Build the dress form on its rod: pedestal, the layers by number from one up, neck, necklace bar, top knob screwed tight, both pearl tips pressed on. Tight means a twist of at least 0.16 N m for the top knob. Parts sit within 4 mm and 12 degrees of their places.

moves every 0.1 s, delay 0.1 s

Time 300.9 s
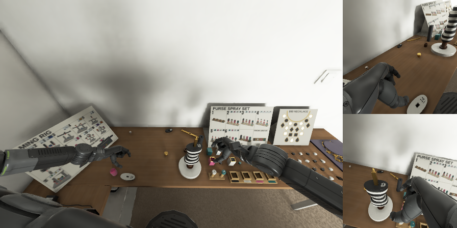C540 R553621321453588506514501599044t515507625i515586625m507544574r490540566l478539559e629585239 L433659328541590482457501410037t515489625i515418625m506457574r490460566l479461559e371561273 E515542

L494509485
L493509484500502500500
L492510482
L491510480500502501500
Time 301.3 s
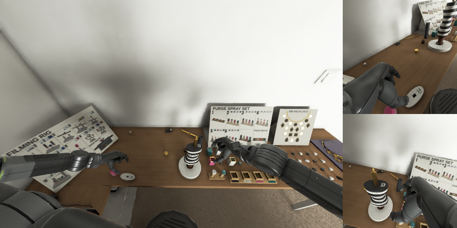C540 R553621321453588506514501599044t515507625i515586625m507544574r490540566l478539559e629585239 L430663322540590481455502411037t515489625i515418625m506457574r490460566l479461559e370563269 E515542

L493509480
L496505487
hold
hold
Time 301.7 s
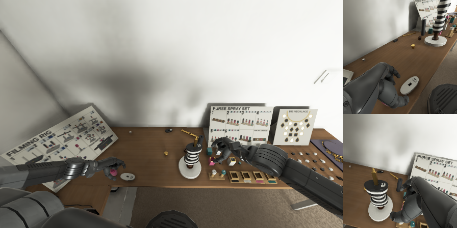C540 R553621321453588506514501599044t515507625i515586625m507544574r490540566l478539559e630585239 L427666316540590481454502411037t515489625i515418625m506457574r490460566l479461559e370565265 E515542

hold
hold
hold
hold
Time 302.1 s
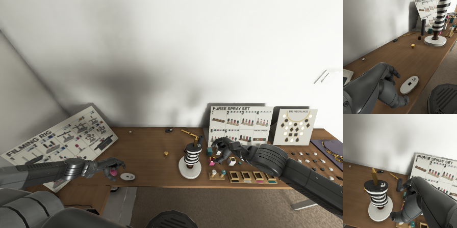C540 R553621321453588506514501599044t515507625i515586625m507544574r490540566l478539559e629585239 L427666316539590481454501411037t515489625i515418625m506457574r490460566l479461559e370565265 E515542

hold
L502499501
L503499501
hold
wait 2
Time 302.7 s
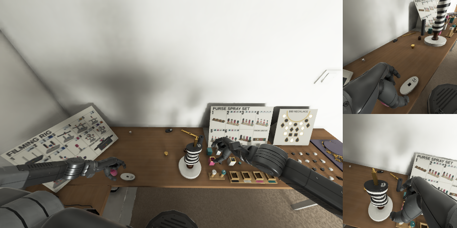C540 R553621321453588506514501599044t515507625i515586625m507544574r490540566l478539559e629585239 L428666316539590481454501411037t515489625i515418625m506457574r490460566l479461559e370565265 E515542

L509506499500501500500t500496500i500504500
L517513498t500497500e503520497
L522520499500501500500t501490499i501510499m500500498r500500498l500500499e506530498
L519523500500501500500t500501500i500501500m500500501r500500501l500500501e507530498
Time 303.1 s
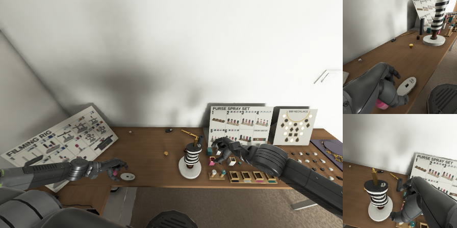C540 R553621321453588506514501599044t515507625i515586625m507544574r490540566l478539559e629585239 L433671316539590480453501412030t515484624i515423625m506457573r490460565l479461559e371571265 E515542

L513521500t500493499i501507499m500500499r500500499l500500499e507526498
L506517499t500502500i500497500m500500501r500500501l500500501e506522494
L501510499t500501500
Lm500500501
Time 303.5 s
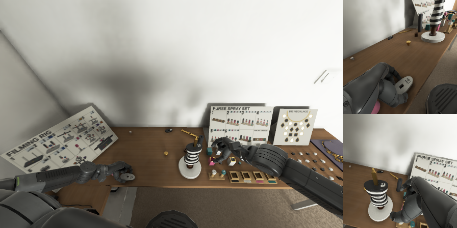C540 R553621321453588506514501599044t515507625i515586625m507544574r490540566l478539559e629585239 L436678316539590480452502412027t516483624i515424625m506457574r490460566l479461559e373580263 E515542

hold
Lt499502500
Lt498503500
Lt499496500i500504500
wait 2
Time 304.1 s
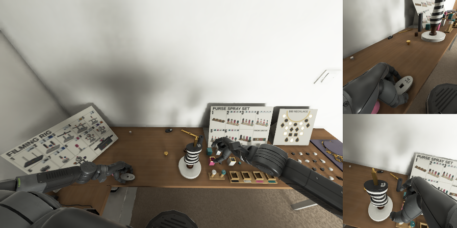C540 R553621321453588506514501599044t515507625i515586625m507544574r490540566l478539559e629585239 L436678316539590480452501412026t516482624i515425625m506457574r490460566l479461560e373580263 E515542

Lt499496500i500504500
Lt499496500
Li500504500
Lt499495500i500499500
Lt499493499i500506499l500500499
L502494503t499486497i501513497m500500497r500500497l500500497
L504482508t500480495i502520495l501500497
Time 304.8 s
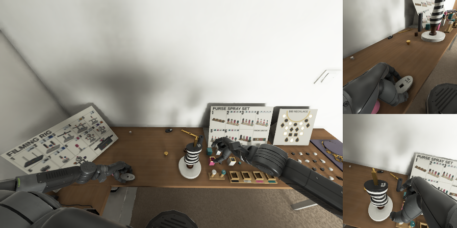C540 R553621321453588506514501599044t515507625i515586625m507544574r490540566l478539559e629585239 L436678316539590480452501412021t516478624i515429625m506457573r490460565l479461559e373580264 E515542

L509469518t501484496i502516496m500500497r500500497
L514460529500499500500t502490498i502511498m500500497r500500497l501499498
L519457535500498500500t502492499i501508499m500500497l500500498e501477525
L522457534500497500500m500500497r500500497l500500498
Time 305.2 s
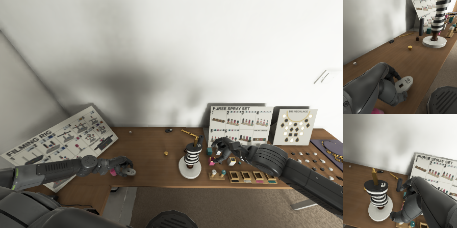C540 R553621321453588506514501599044t515507625i515586625m507544574r490540566l478539559e629585239 L441664326539590481453502412020t515478624i516429625m506456569r490460561l479460555e373570272 E515541

L526458529t501492499m500500497r500500497l500500498
L530458525500497500500i501509498m500500497l500499498
L536458521500497500500m500500497r500499497l500499498
L542459515500496500500
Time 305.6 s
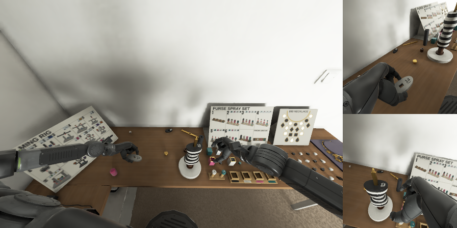C540 R553621321453588506514501599044t515507625i515586625m507544574r490540566l478539559e629585239 L450650335540590482455501410021t516478624i515429625m506456566r490460559l479460553e374567277 E515542

L545461510500496500500m500499498l500499498
L548463505500496500500r499499499
L549464502500496500500t501489498i501510498
L549464499500495500500t501487497i501512497m500499499r500498499
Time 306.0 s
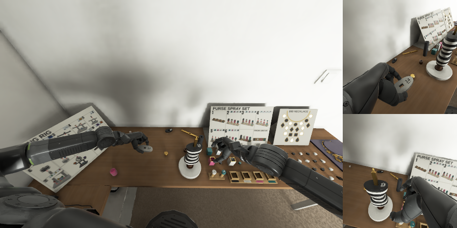C540 R553621321453588506514501599044t515507625i515586625m507544574r490540566l478539559e629585239 L468635339540590483460501408021t516478624i515429625m506456563r490459556l478459551e378576282 E515542

L550463497501495499500t502485497i502514497
L551463497500495499500t502483496i502516496
L552462497500496500500t502481495i502518495
L552462499500495500500i502519495
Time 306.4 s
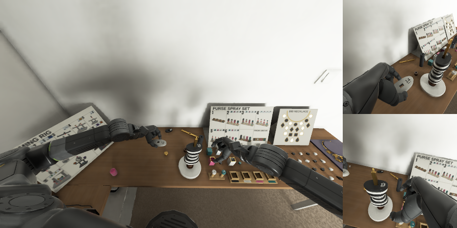C540 R553621321453588506514501599044t515507625i515586625m507544574r490540566l478539559e629585239 L488620338542590487466502406021t516477624i515429625m506455563r490457556l478459551e390589293 E515542

L552463499500495500500t502481495
L549463501500495500500
L544465501500495501500
L536470501500496501500
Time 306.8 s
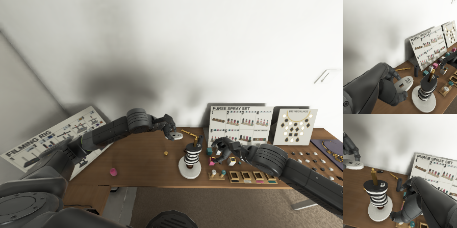C541 R553621321453588506514501599044t515507625i515586625m507544574r490540566l478539559e629585239 L508606338543590489473502404020t516477624i515429625m506455563r490457556l478459551e413595309 E515542

L526477500500497500500t501487497i502513497r499500500
L513487499500498500500t501493499i501508499
L504494498
hold
